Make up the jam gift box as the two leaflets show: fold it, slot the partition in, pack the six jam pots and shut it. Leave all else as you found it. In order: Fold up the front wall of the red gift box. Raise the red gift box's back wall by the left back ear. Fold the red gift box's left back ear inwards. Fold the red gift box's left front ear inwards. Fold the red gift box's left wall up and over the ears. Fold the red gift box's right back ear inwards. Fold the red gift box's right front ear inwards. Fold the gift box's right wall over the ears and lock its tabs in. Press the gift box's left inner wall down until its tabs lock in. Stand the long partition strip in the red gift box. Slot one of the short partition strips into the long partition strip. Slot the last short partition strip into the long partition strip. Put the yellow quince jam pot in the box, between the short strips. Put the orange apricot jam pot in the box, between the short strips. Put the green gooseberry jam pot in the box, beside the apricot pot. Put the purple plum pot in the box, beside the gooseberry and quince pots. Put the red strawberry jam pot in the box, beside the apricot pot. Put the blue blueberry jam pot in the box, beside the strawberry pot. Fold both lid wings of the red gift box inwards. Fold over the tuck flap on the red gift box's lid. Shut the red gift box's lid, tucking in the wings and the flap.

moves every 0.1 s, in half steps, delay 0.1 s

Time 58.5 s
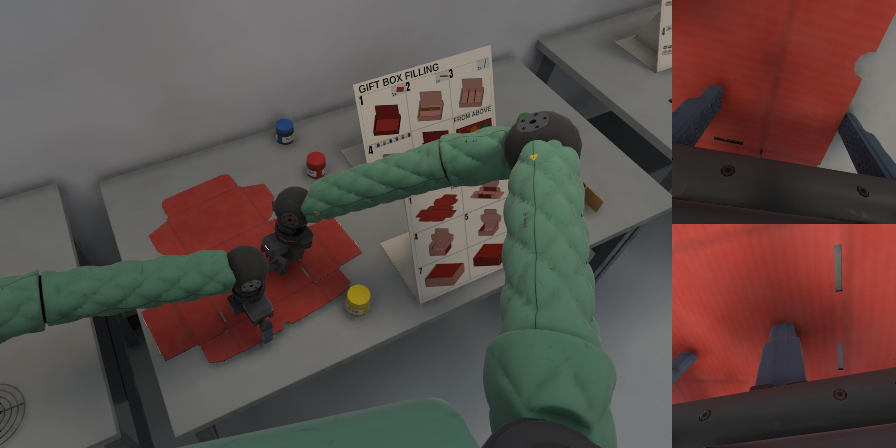C552 R476771418483598488579521557000e589649401 L463770385499600502556502417110e357678330

L494494507
hold
hold
hold
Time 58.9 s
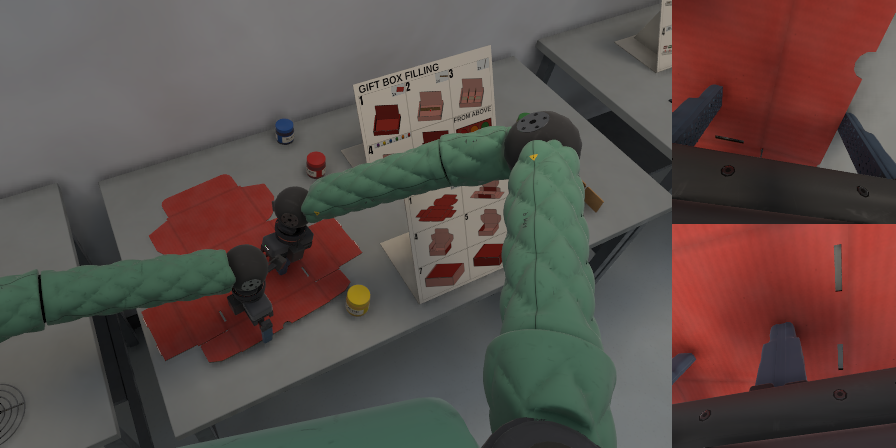C552 R476771418483598488579521557000e589649401 L463770385499600502556502417110e357678330

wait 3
L496494507
L494492507
R504538489 L494492507
L494492507
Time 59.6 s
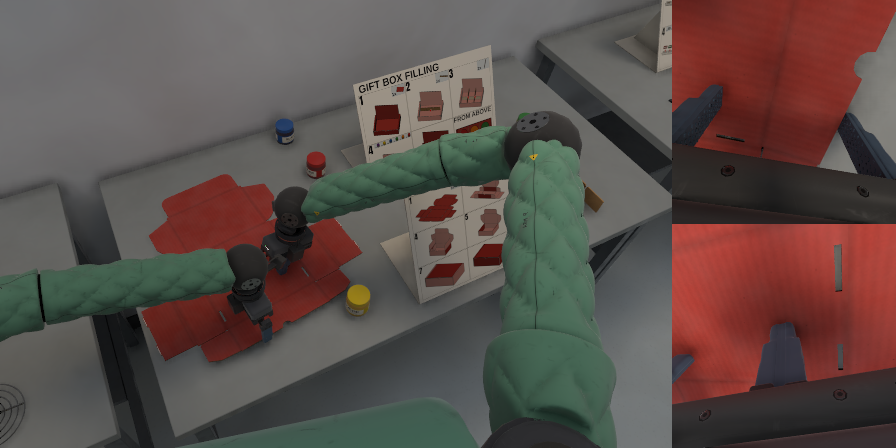C552 R476771418483598488579521557000e589649401 L463769386499600502556502417110e357678330

L496490507
L496490507
hold
hold
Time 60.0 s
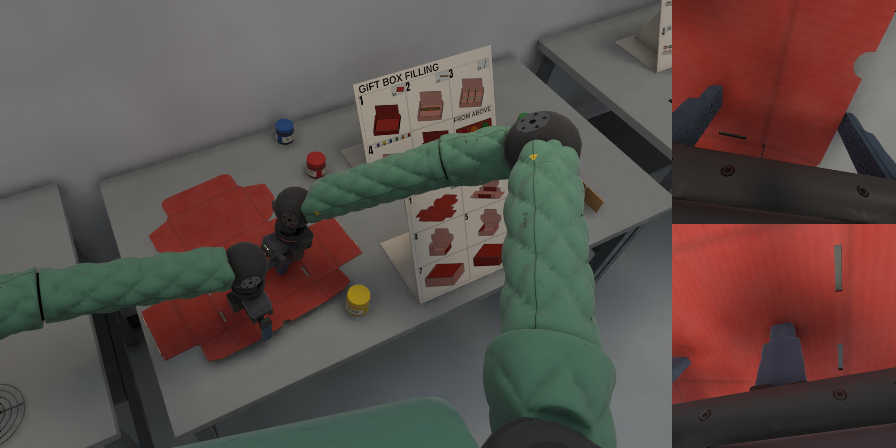C552 R476771418483598488579521557000e589649401 L463768386498600502556502417110e356677330

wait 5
L496494507
L496490507
L496488507
L496490507
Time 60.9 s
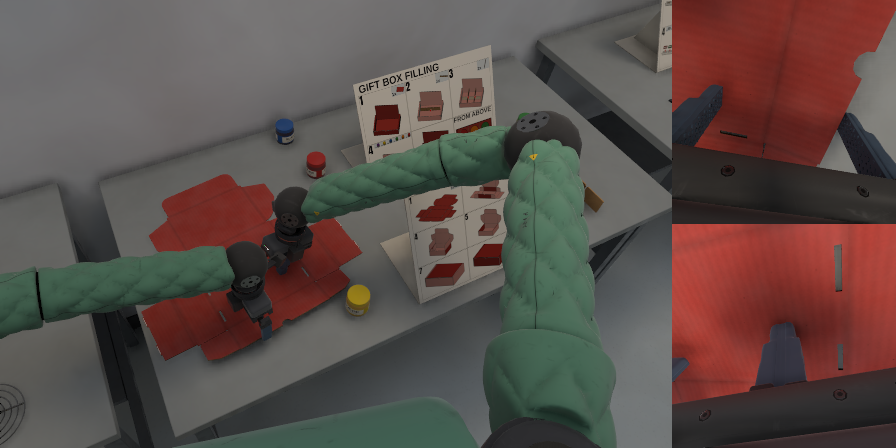C552 R476771418483598488579521557000e589649401 L463767386498600502556503417110e356676330

L496490507502498500500
L496490507
L496492507
hold
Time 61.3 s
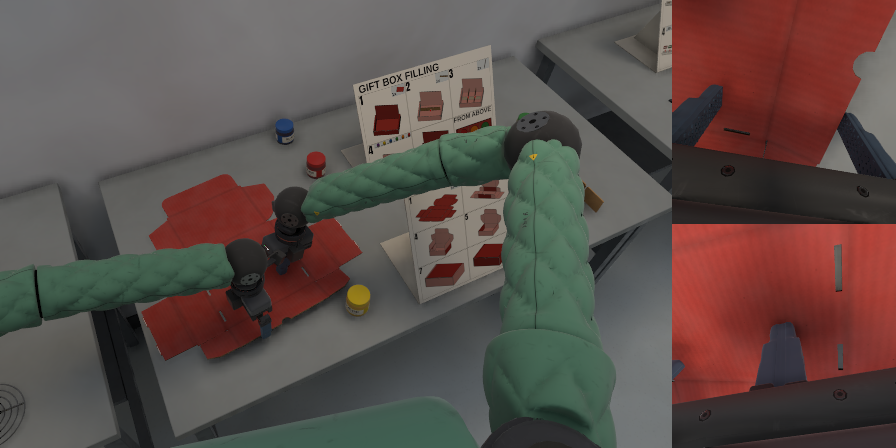C552 R476771418483598488579521557000e589649401 L463766386498600502556502417110e356676331

hold
hold
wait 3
L496494507
L494492507
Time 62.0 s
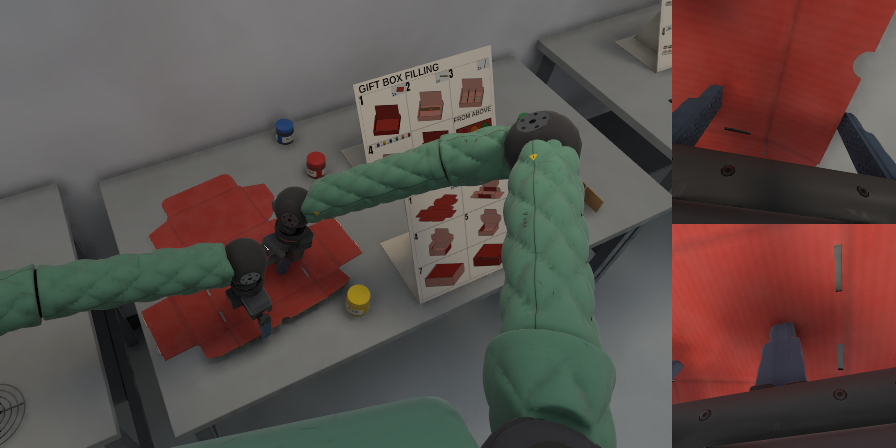C552 R476771418483598488579521557000e589649401 L463765386498600502556502417110e356676331

L494490509
L494490509
L494488509
L494488509
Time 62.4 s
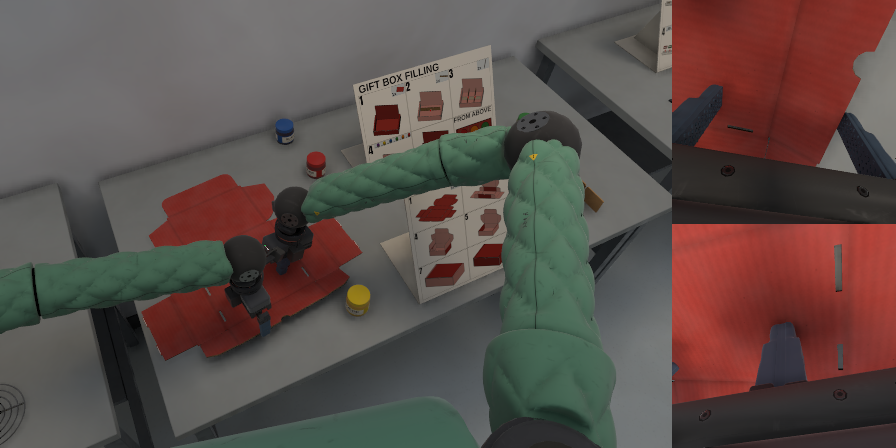C552 R476771418483598488579521557000e589649401 L462764387498600501556502417110e356675331

hold
hold
L495498505
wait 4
L497490504509498504500
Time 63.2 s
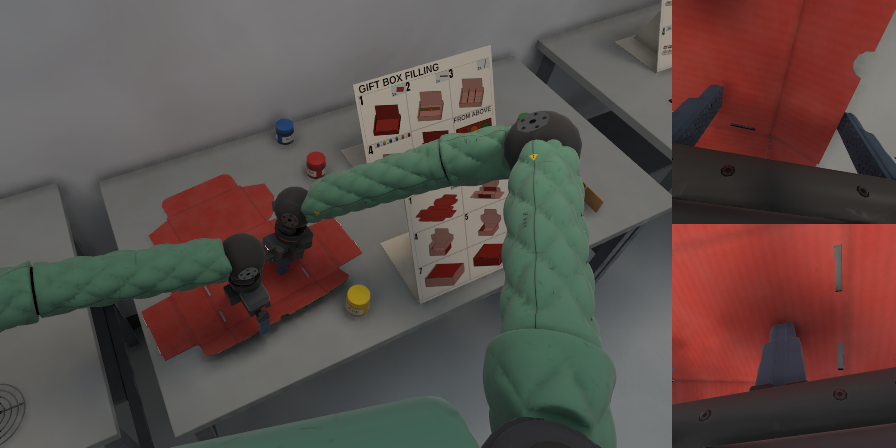C552 R476771418483598488579521557000e589649401 L462763387498600502556502417110e355674330

L497484504517496508500
L497478505518496510500e504480509
L494476509516498510500
L492476511516500510500
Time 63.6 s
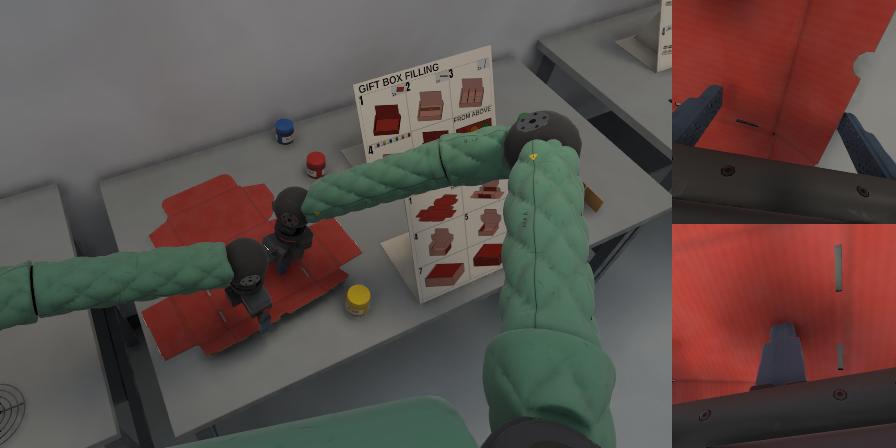C552 R476771418483598488579521557000e589648401 L462760388493599511557514419110e356671332

L490480508516500512500
L492480511516500512500
L491480512516500510500
L489482514514500509500
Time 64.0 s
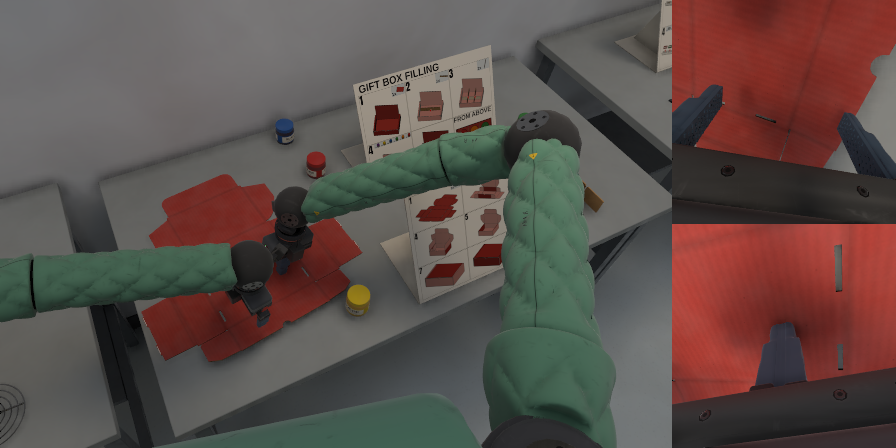C552 R476771418483598488579521557000e589648401 L460756391485596523555527421110e356667333

L487482514511500508500
L489488514505500505500
L487492514
L487494514
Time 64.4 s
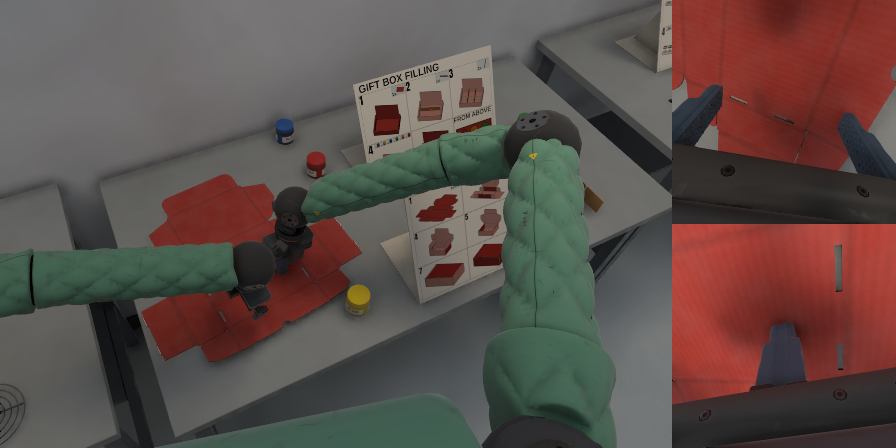C552 R476771418483598488579521557000e589648401 L458753394480594529553535423110e356665334

L487494514e500492502
L489496514
L489494512
L489494512
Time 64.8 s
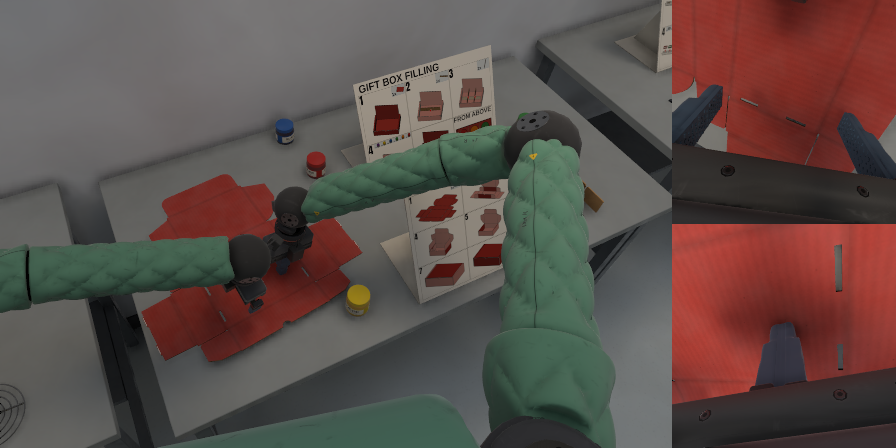C552 R476771418483598488579521557000e589648401 L455752397480594529553535423110e356663334

L492498511
L492500511
L490500510
L490500508
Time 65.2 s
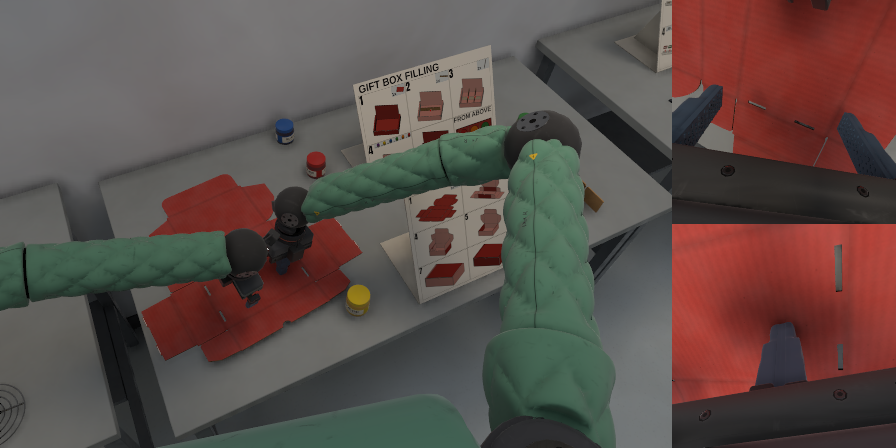C552 R476771418483598488579521557000e589648401 L453752400480594529553535423110e355663334

L492500507
L495500505
hold
L498498500
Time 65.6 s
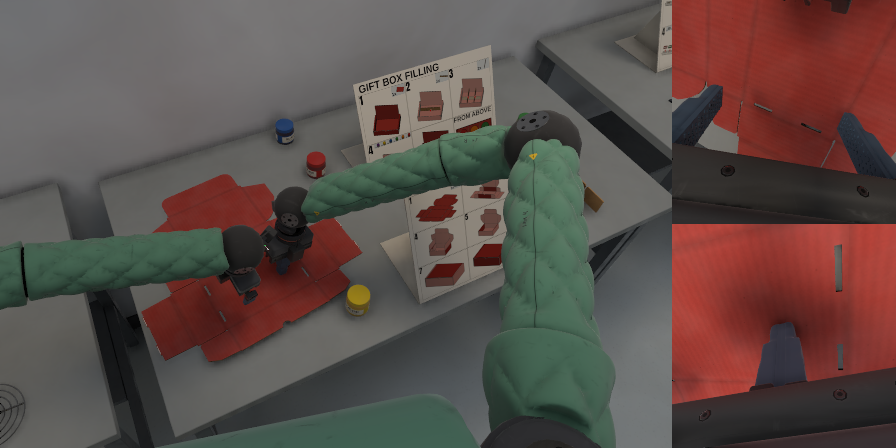C552 R476771418483598488579521557000e589648401 L452752402480594529553535423110e355663333

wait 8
L498500500
hold
hold
hold
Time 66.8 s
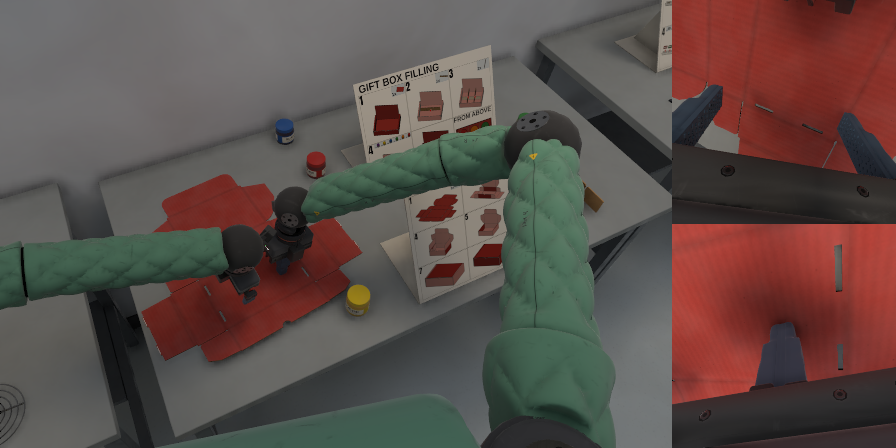C552 R476771418483598488579521557000e589648401 L452753402480594529553535423110e355663333

L503498495
L506496491
L509498486
L510498484
L510500484
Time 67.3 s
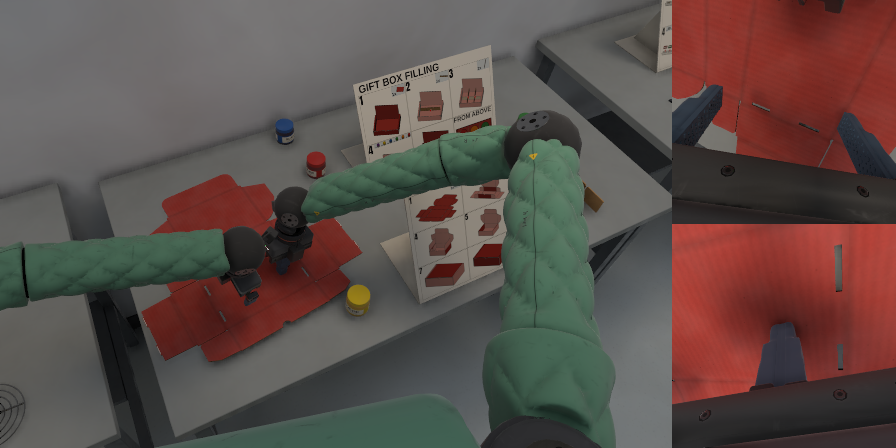C552 R476771418483598488579521557000e589648401 L454752400480594529553535423110e355664333

L510500484
L510500484
L509500486
L509502486e507502506
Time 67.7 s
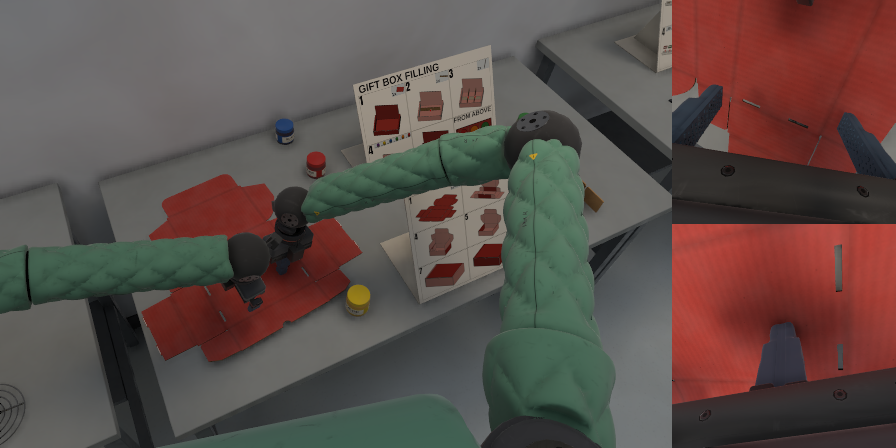C552 R476771418483598488579521557000e589648401 L456753397480594529553535423110e356665334

L507504487
hold
hold
L498498498
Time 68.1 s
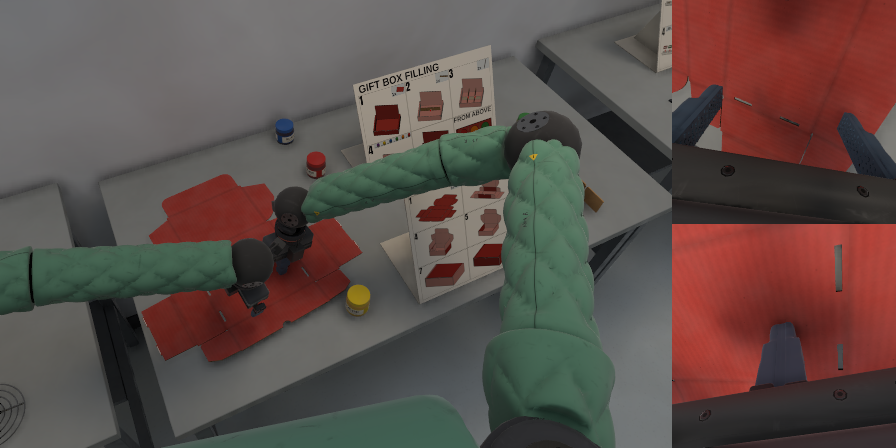C552 R476771418483598488579521557000e589649401 L457753395480594529553535423110e356664334

hold
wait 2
L501498496502500500500
L503498495
L504498491504500503500
